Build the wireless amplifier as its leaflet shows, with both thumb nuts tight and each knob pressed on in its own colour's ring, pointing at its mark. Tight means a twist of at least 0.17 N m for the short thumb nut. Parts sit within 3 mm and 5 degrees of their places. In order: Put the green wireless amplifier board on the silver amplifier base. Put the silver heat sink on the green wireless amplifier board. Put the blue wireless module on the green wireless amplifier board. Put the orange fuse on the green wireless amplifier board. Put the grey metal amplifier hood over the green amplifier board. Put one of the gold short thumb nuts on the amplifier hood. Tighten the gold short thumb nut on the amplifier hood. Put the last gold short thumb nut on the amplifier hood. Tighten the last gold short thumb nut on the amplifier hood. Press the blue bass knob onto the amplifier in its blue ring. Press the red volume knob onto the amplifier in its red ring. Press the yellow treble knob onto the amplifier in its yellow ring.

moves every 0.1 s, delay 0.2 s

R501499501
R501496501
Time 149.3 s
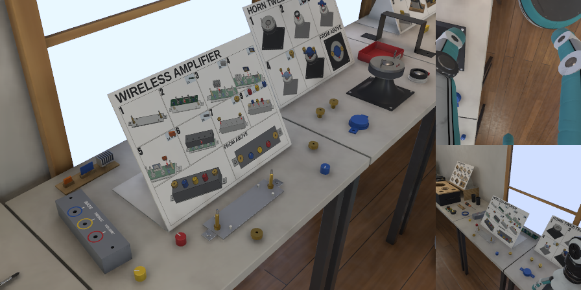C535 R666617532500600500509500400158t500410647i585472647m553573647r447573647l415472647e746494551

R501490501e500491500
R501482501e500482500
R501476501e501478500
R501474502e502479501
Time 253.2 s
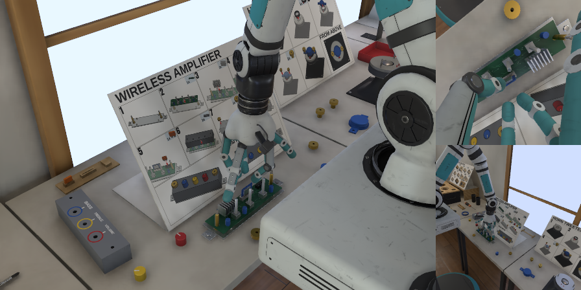C535 R515657444497599490425505566023t500481647i609465633m512516647r488516646l388464630e539501417

Ri504499496
R500496499i504499496
R499490499501501500500
R497481498503501499500
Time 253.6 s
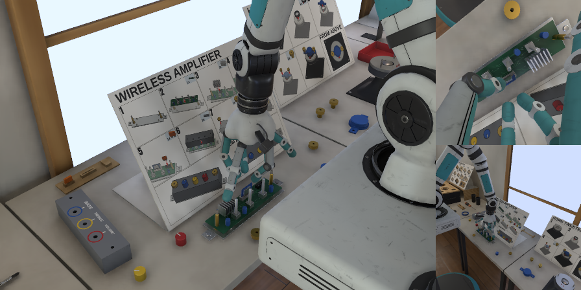C535 R515656444497599489425505566024t500480647i610465632m512516647r488516646l388464629e539501417

R495473498504501499500
R492466498504502499500
R490462498505502498500
R486460497504502498500
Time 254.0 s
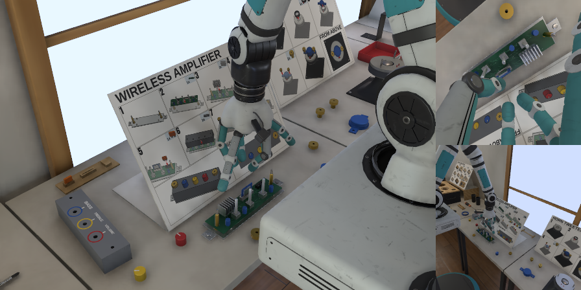C535 R513647444498600494426503567024t500480647i610465632m512516647r488516646l387464629e542496410

R482461497502501499500
R478464498
R474466499499500501500
R471467499
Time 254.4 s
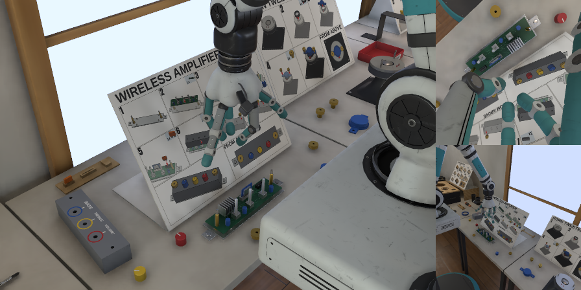C535 R506630443500600499428501569024t500480647i610465632m512516647r488516646l387464629e549489396

R470468499499500501500
R470469499499500502500
R470469499498500502500
R470470500
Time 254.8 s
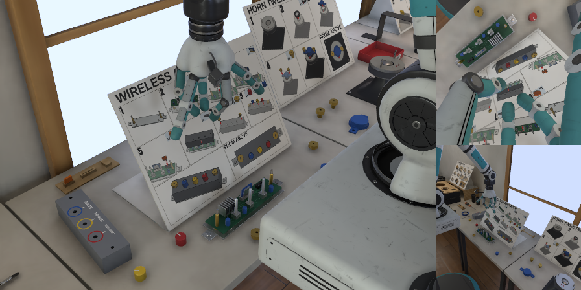C535 R494617442499600499428501569024t500480647i610465632m512516647r488516646l387464629e551488390

R469472500499500501500
R466477501499500502500
R463483502498500502500
R461489503
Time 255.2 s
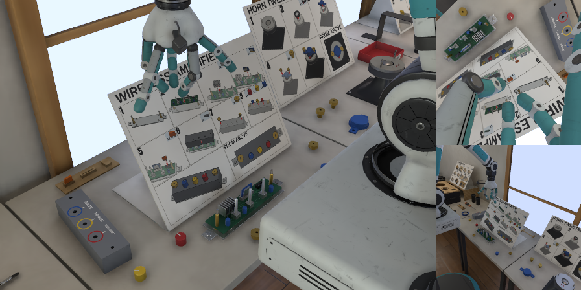C535 R478602442497600497428500569024t500480647i610465632m512516647r488516646l387464629e549488389

R459493504499499502500
R458495504499499502500
R459495504498500502500
R460497505498500502500
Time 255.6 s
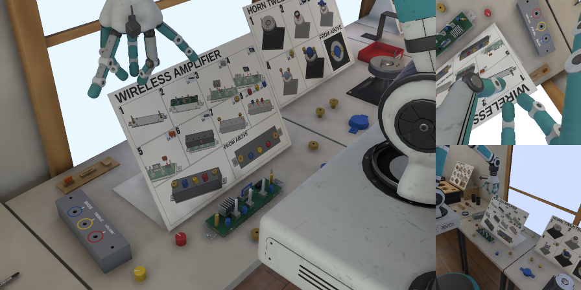C535 R459598443496600495427501569024t500480647i610465632m512516647r488516646l387464629e540491394

R461501507499499502500
R462507509
R464513510
R465518512
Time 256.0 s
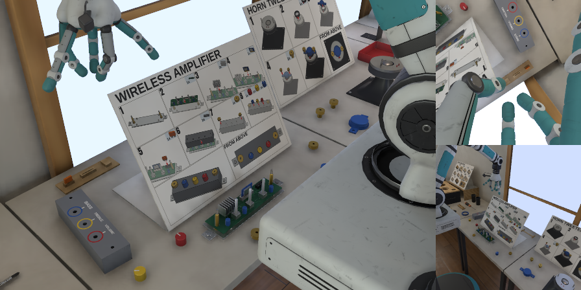C535 R440598446494600492427501568024t500480647i610465632m512516647r488516646l387464629e527498399

R465520513
R469523512
R475527510
R482531507
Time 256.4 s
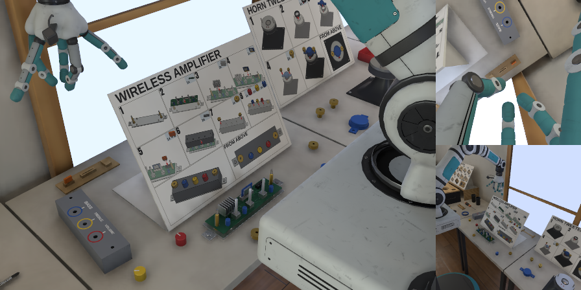C535 R424607451494600492427501568024t500480647i610465632m512516647r488516646l387464629e513511406

R489536504
R494541503
R497543503
R498543502
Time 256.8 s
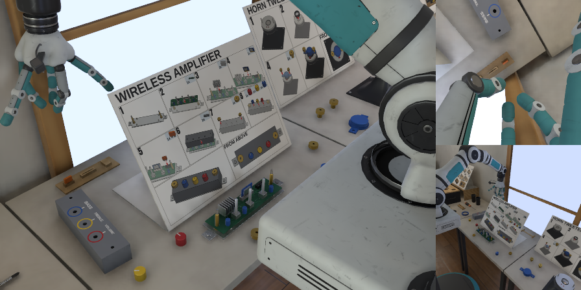C535 R416622454494600492427501568024t500480647i610465632m512516647r488516646l387464629e504523411

R499543502
R500543502
R500543502
R500541501
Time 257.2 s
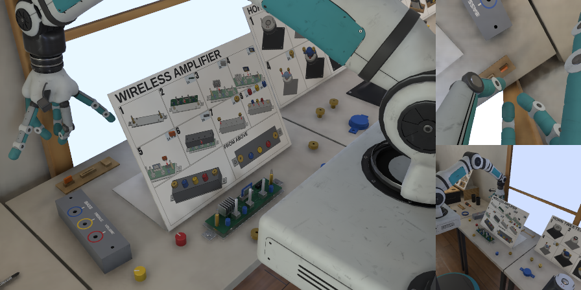C535 R414642455494600492427501568024t500480647i610465632m512516647r488516646l387464629e499533414

R500536501
R500528501
R501520500
R501511500
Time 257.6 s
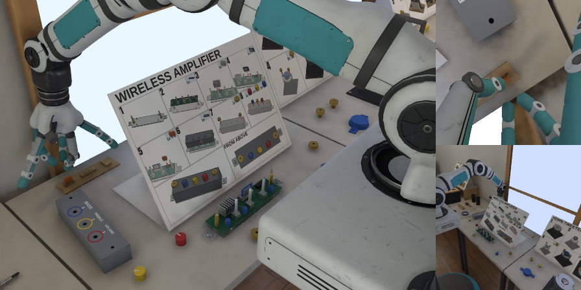C535 R414660455494600492427501568024t500480647i610465632m512516647r488516646l387464629e495544416

hold
hold
R502499500
hold
hold
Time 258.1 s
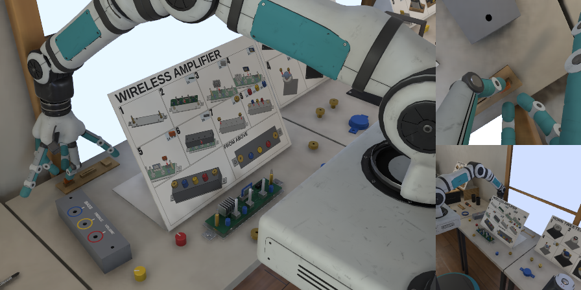C535 R414664455494600493427500568024t500480647i610465632m512516647r488516646l387464629e493548417

hold
R502498500
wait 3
R502501500
R502504500
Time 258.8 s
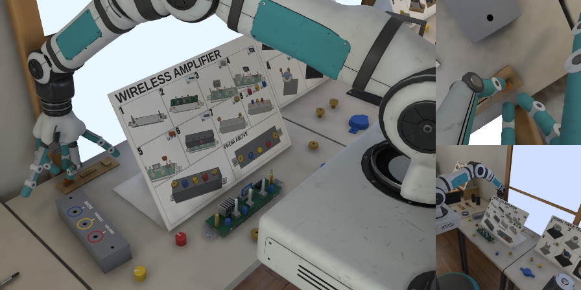C535 R414664455494600493427500568024t500480647i610465632m512516647r488516646l387464629e494548417

R503505500
R503506501t500502500i503499497m499498500r501499500
R502506501t500502499m499498499
R502505500t500506497i501499499m497496498r503496498l502500502
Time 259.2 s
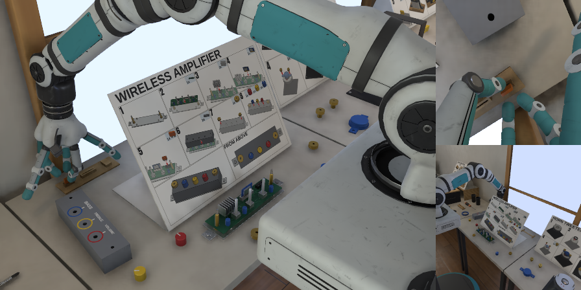C535 R414667455494600492427501568024t500480647i610465632m512516647r488516646l387464629e493549417

R502503500t500503500i503499497m498498500r501498500l500499500
R502502500t500499500m500501500r500501500
Rt500502499i502499498m498498499r502498499l501501502
Rt500500501i503499497m500500501r500500501l499500500
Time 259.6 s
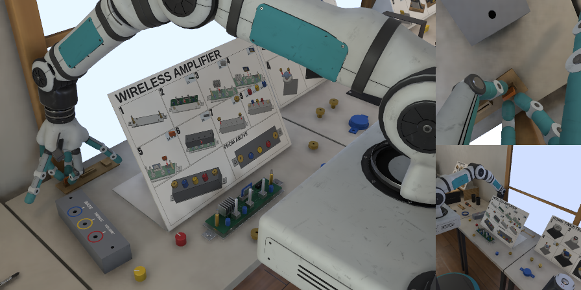C535 R415669456494600493427500568016t500485646i610464632m509513646r490514646l388463629e493551417

Rt500502501m499497501r502497501
Rt500502501m499497501
Rt500504500m497496500r503496500
Rt500505500m497496500r503495500
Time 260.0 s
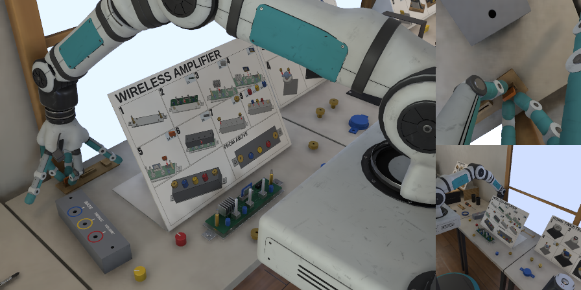C535 R415669456494600493427500568015t500485646i610464632m509512647r491513647l388463630e493551417

Rt500504500m496496500r503495500
Rt500505500m496495499r503495499
Rt500501500m498498499r504496500
Rt500505496i501499499m496495496r504495496l500500499
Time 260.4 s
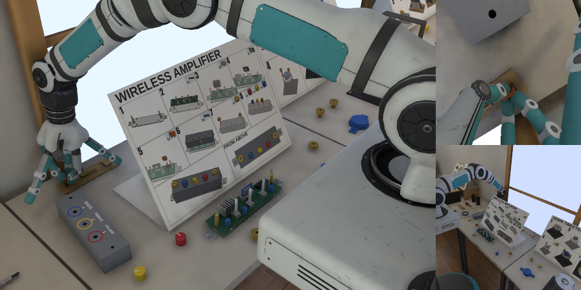C535 R415669456494600493427500568006t500490647i610464631m507509648r493509648l389464631e493551417

Rt500510493i498500501m493492493r507492493l503501502
Rt500514491i495502504m492490492r508490491l506502505
Rt500513493i494502505l506502505
Rt500512493i494502505l504501503
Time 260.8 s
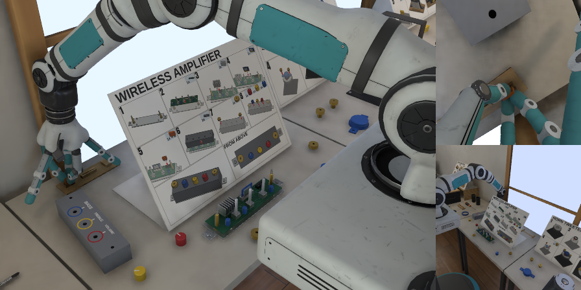C535 R415669456494600493427500568003t500491646i609464632m506507647r493508647l393465634e493551417

R501498500i494502505l502501502
R501497500i494502504
R501495500i495502504
R502493500
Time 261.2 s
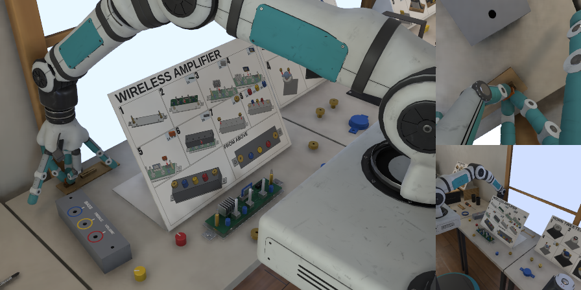C535 R415669456494600492427500568003t500491646i602467638m506507647r494507647l400467640e493551417

R502492500i496501502l501500501
R501491500i500500499r507491493
R501490500i501500499
R501490500i497501501
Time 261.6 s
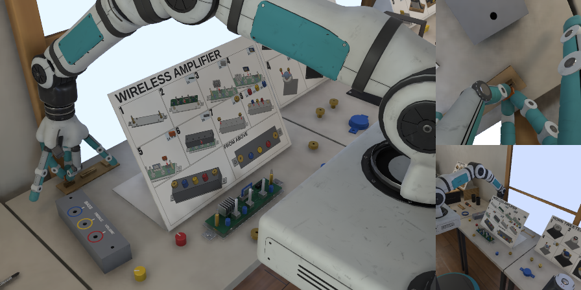C535 R415667456494600493427500568003t500491646i598468641m506507647r494507647l399467640e494549417

R501491500i494502503m493490493
R501492500
Ri494502503
R502497500
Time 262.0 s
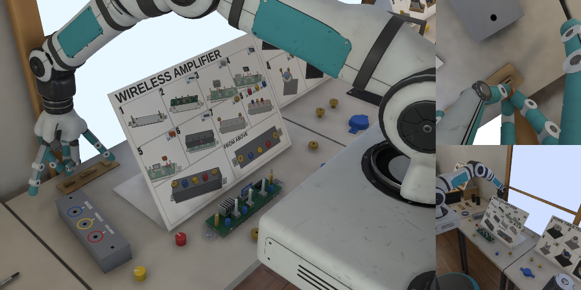C535 R415663456494600493427500568003t500491646i595469642m506507647r493508647l402468641e494547417

hold
hold
R502493499t500513492r508490493
R502484499t500514491m492489492r508490492
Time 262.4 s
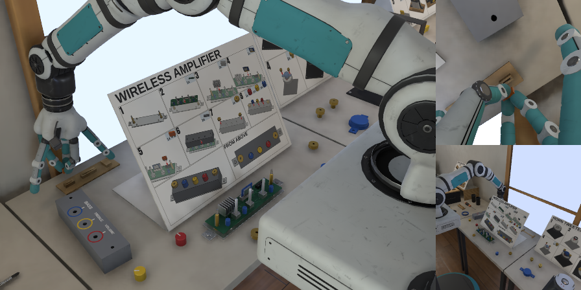C535 R415662456494600493427500568003t500491646i589471645m506507647r493508647l402468641e494546417

R502474499
R503467499
R503461498
R503456497
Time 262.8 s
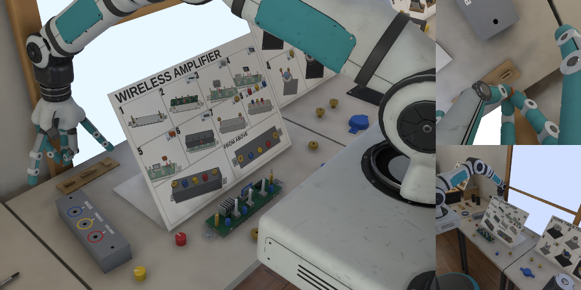C535 R415654455493600493427500568002t500492646i589471645m506507647r494508647l402468641e496542416

R504454497
R506454498
R507454498
R508454498
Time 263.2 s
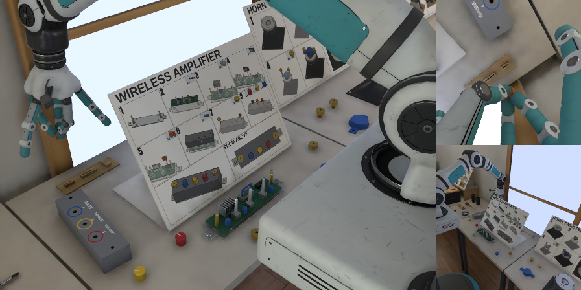C535 R416638454493600493427500568002t500492646i589471645m506507647r494508647l402468641e500530413

R510455498
R513456498
R517460498
R523466497
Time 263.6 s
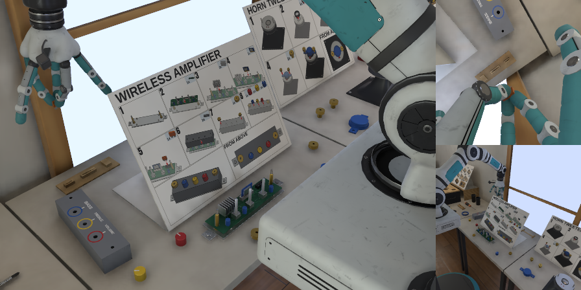C535 R419618453493600493427500568002t500492646i589471645m506507647r494508647l402468641e506519410

R531473495499501500500
R538478495499502500500
R543482495
R544484494500501499500t500514491m493488492r508490493
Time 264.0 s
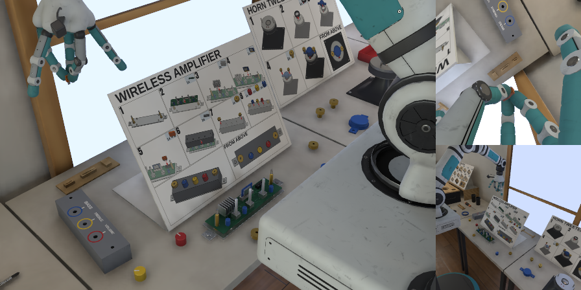C535 R429603452493599492427500568002t500492646i589471645m506507647r494508647l402468641e516508406

R543488496500502499500
R543493497
R544499499
R545504500
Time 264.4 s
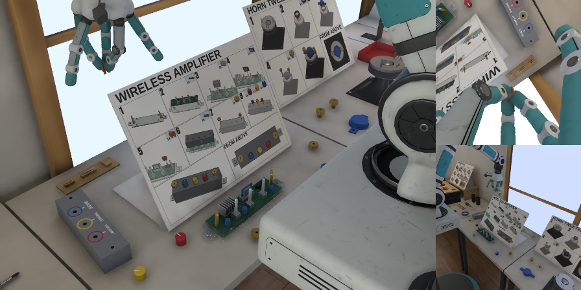C535 R450596449493599493429500571002t500492646i589471645m506507647r494508647l402468641e530497400

R546507500
R545508500
R545509500
R545510501
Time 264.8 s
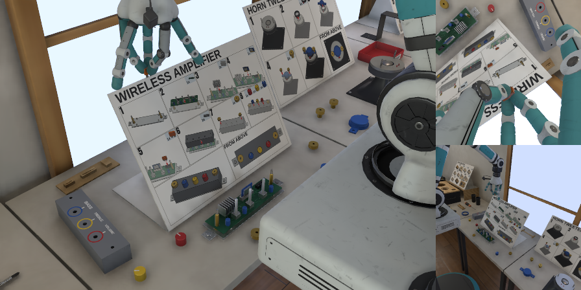C535 R469598449493599492429500571002t500492646i589471645m506507647r494508647l402468641e542491395

R544511501
R543514501
R540519502
R536525504
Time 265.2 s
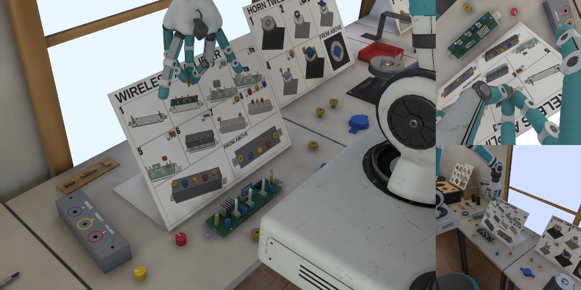C535 R489603450493599492429500571002t500492646i589471645m506507647r494508647l402468641e551488391

R533529504
R531532504
R530534504500500500500
R530534503
